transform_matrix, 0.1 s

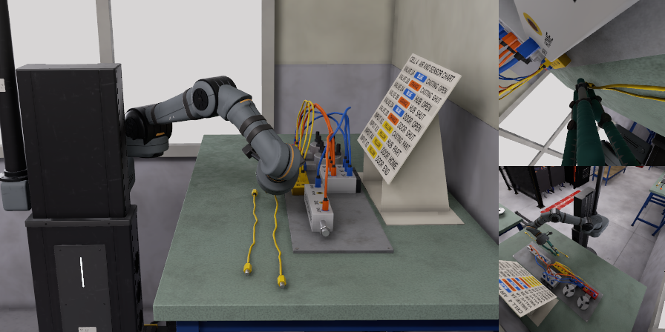R -33 -490 912, 87 0 -50, -50 -4 -87, 18. Base. Camera -1587 -400 1444, 96 -2 -29, -2 -100 -1
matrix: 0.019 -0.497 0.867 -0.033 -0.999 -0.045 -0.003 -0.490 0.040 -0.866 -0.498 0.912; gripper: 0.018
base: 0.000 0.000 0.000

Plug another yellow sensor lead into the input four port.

matrix: 0.111 -0.560 0.821 -0.024 -0.987 -0.157 0.027 -0.495 0.114 -0.814 -0.570 0.928; gripper: 0.000
